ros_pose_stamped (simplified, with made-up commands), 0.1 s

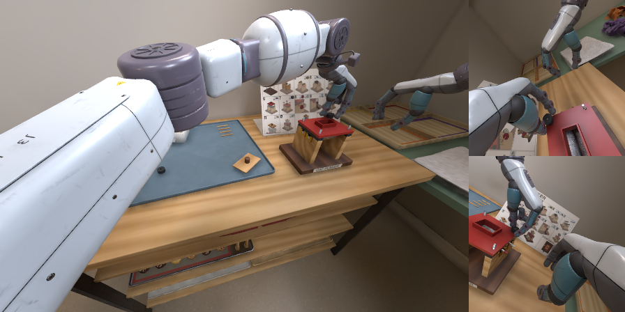R 704 -590 166, 11 5 -99, 99 11 11, 45, tips 22 25 153, 29 90 155, 6 91 154. L 782 -430 168, 0 0 -100, -31 95 0, 0, tips 3 -44 153, 41 -73 155, 9 -55 88. Camera 262 -9 405, 78 -8 -62, -11 -99 0
right_pose: {position: {x: 0.7039, y: -0.5899, z: 0.1662}, orientation: {x: 0.665, y: 0.745, z: 0.053, w: 0.024}}
right_gripper: {position: 0.0455}
right_thumb: {thumb_x: 0.0217, thumb_y: 0.0248, thumb_z: 0.1528}
right_index: {index_x: 0.0295, index_y: 0.0904, index_z: 0.1546}
right_middle: {middle_x: 0.0060, middle_y: 0.0909, middle_z: 0.1542}
left_pose: {position: {x: 0.7815, y: -0.4302, z: 0.1679}, orientation: {x: -0.159, y: 0.987, z: 0.002, w: 0.001}}
left_gripper: {position: 0.0000}
left_thumb: {thumb_x: 0.0026, thumb_y: -0.0443, thumb_z: 0.1534}
left_index: {index_x: 0.0407, index_y: -0.0728, index_z: 0.1554}
left_middle: {middle_x: 0.0088, middle_y: -0.0550, middle_z: 0.0878}

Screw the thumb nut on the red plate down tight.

right_gripper: {position: 0.0454}
right_thumb: {thumb_x: 0.0219, thumb_y: 0.0240, thumb_z: 0.1529}
left_pose: {position: {x: 0.7816, y: -0.4301, z: 0.1679}, orientation: {x: -0.159, y: 0.987, z: 0.002, w: 0.001}}
left_gripper: {position: 0.0089}
left_thumb: {thumb_x: 0.0106, thumb_y: -0.0363, thumb_z: 0.1534}
left_index: {index_x: 0.0337, index_y: -0.0808, index_z: 0.1554}
left_middle: {middle_x: 0.0088, middle_y: -0.0549, middle_z: 0.0878}
